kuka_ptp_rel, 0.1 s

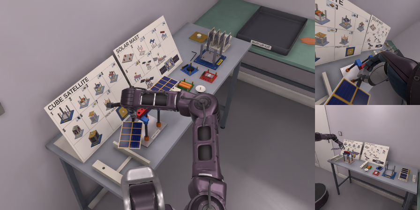R joints 104 36 -112 86 65 -73 88, 617 -199 222, 0 0 -100, 85 -52 0, 15, tips 12 26 104, 20 53 105, 6 53 105, -9 36 47, -18 35 43. Torso joints 735. Base. Camera -156 75 1099, 63 -31 -71, -44 -90 0

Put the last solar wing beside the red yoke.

PTP_REL {A1 1.44, A2 -2.20, A3 -2.96, A4 -3.26, A5 2.63, A6 -0.33, A7 2.17}
GRIP(0.2)
SET_torso({t1 0.9})
